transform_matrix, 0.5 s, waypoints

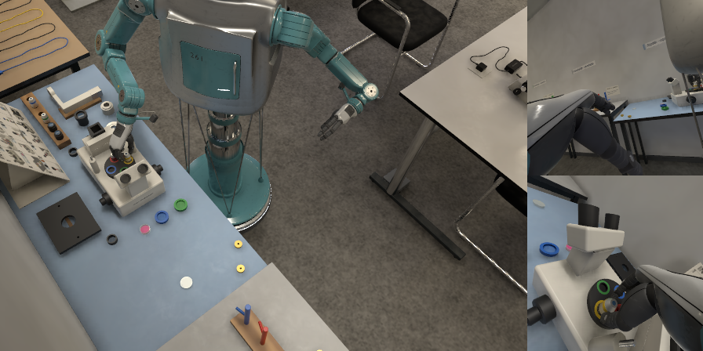R 352 -244 123, 0 2 -100, 95 -30 -1, 15, tips 15 25 125, 16 66 126, 7 45 70. L 45 399 150, 46 -58 -67, -83 -1 -55, 96, tips 15 12 123, 21 -106 124, 4 -106 125. Base. Camera 1150 403 1471, -54 -10 -84, -27 96 6
right matrix: 0.299 0.954 0.000 0.352 0.954 -0.299 0.022 -0.244 0.021 -0.007 -1.000 0.123; gripper: 0.015; thumb: 0.015 0.025 0.125; index: 0.016 0.066 0.126; middle: 0.007 0.045 0.070
left matrix: -0.313 -0.832 0.457 0.045 -0.815 -0.012 -0.580 0.399 0.488 -0.554 -0.674 0.150; gripper: 0.096; thumb: 0.015 0.012 0.123; index: 0.021 -0.106 0.124; middle: 0.004 -0.106 0.125
base: 0.000 0.000 0.000

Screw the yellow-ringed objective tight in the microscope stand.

right matrix: 0.300 0.954 0.000 0.352 0.954 -0.300 0.022 -0.245 0.021 -0.006 -1.000 0.123; gripper: 0.000; thumb: 0.004 0.037 0.125; index: 0.027 0.053 0.124; middle: 0.007 0.045 0.069
left matrix: -0.305 -0.838 0.453 0.045 -0.821 -0.011 -0.572 0.399 0.484 -0.546 -0.684 0.150
